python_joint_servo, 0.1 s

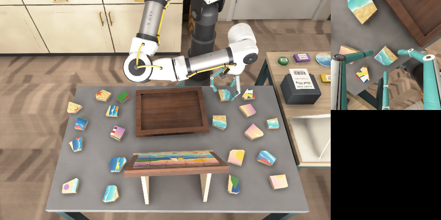R joints 33 43 -56 124 -128 102 77, 314 -111 858, 0 0 -100, -98 21 0, 76, tips 0 -44 199, 38 22 200, -38 22 200. Torso joints 450. Base. Camera 767 -687 1734, -48 29 -83, 53 85 -2
arm.servo_j([0.581, 0.749, -0.983, 2.169, -2.239, 1.775, 1.341])
arm.gripper.move(0.076)
arm.move_thumb(0.000, -0.044, 0.199)
arm.move_index(0.038, 0.022, 0.200)
arm.move_middle(-0.038, 0.022, 0.200)
torso.move(0.450)
base.move(0.000, 0.000, 0.000)

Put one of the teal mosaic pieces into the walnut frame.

arm.servo_j([0.565, 0.744, -1.002, 2.147, -2.273, 1.751, 1.332])
arm.gripper.move(0.075)
arm.move_thumb(0.000, -0.045, 0.200)
